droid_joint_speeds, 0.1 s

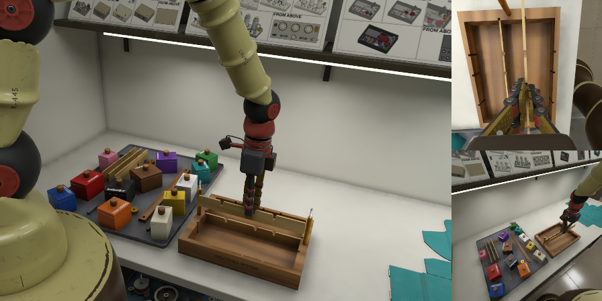R joints 9 15 35 97 1 34 55, 545 -81 1006, 0 1 -100, -90 -43 0, 3. Torso joints 344. Base. Camera -55 -549 1545, 65 61 -45, 71 -70 6

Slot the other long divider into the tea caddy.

[0.01, 0.14, 0.08, -0.05, 0.00, -0.17, -0.01, 1.00, 0.000, 0.000, 0.000, 0.00]
